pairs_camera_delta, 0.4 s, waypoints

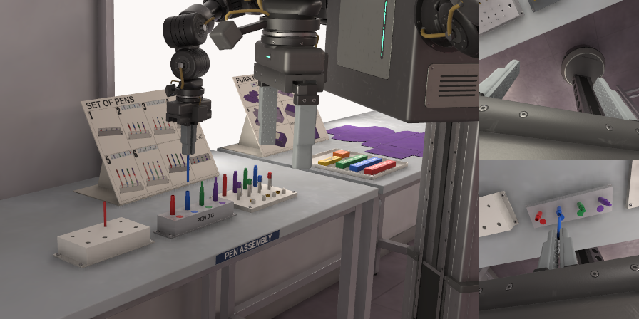R -124 -24 1742, -4 97 25, 64 -17 75, 5. L 53 -16 858, -3 97 25, -29 -24 93, 110. Base. Camera 1465, 3 -97 -25

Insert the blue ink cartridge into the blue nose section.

R: position x=-1 y=+33 z=+8 rotation rx=-0.1 ry=-0.1 rz=+0.5 grip=-5 | L: position x=-1 y=+0 z=+0 | base forward=+0 left=+0 turn_left=+0.0
